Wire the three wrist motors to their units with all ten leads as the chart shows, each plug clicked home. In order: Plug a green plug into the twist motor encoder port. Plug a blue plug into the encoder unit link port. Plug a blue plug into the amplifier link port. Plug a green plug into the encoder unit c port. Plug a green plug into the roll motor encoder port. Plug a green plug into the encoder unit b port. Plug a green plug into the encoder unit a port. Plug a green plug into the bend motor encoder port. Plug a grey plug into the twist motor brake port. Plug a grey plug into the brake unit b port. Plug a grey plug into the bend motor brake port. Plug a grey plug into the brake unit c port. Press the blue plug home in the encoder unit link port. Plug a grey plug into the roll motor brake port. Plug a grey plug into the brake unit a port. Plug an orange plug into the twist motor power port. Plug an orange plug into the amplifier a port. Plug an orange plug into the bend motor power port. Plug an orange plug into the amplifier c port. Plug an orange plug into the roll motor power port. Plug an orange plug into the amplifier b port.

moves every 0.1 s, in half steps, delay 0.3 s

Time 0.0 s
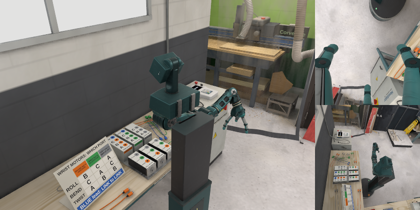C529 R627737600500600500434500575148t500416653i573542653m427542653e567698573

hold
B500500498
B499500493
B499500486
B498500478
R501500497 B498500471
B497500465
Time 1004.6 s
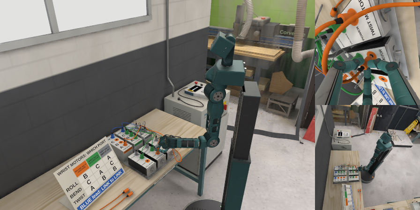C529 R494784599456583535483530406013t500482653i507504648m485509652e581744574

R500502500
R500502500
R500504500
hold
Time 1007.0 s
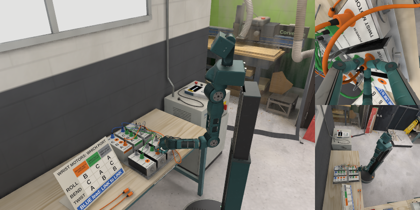C529 R494786599456583535483530406011t500482653i505503648m485508652e581744574

R498506501
R499508503
hold
R498508501
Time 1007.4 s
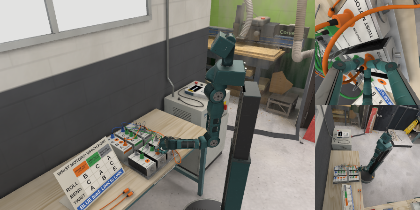C529 R494786599456583535483530406011t500482653i505503647m485508652e581744574

R498510501
hold
R498510501
R498512501
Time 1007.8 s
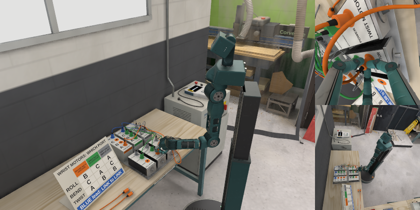C529 R494787599456583535483530406011t500482653i505503647m485508652e581744574

hold
R497514503
hold
R499510503
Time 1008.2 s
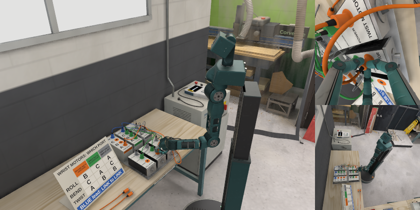C529 R494787599456583535483531406010t500482653i505503647m485508652e581744574

R499512503
hold
hold
hold
hold
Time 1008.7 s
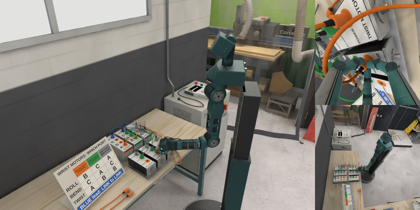C529 R494788599456582535483531406010t500482653i505503647m485509652e581744574

hold
R499508503
R499506503
R499504503
R499502503
R499500503
R499498503
R499496503
